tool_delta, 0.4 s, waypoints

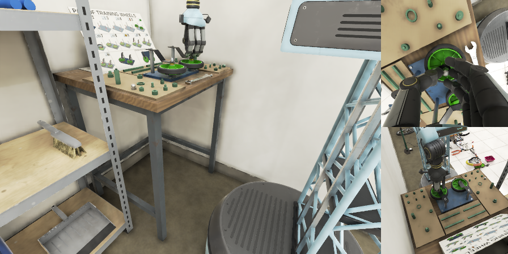R 8 110 950, 0 100 0, 52 1 -86, 13, tips 0 -16 176, 30 9 177, 0 20 178, -30 8 178. Base. Camera 1012, 2 49 87, 100 -3 0

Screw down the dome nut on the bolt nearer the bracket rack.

R500500502500500551487t500505498i500499500m500495498r500499499 B500500500
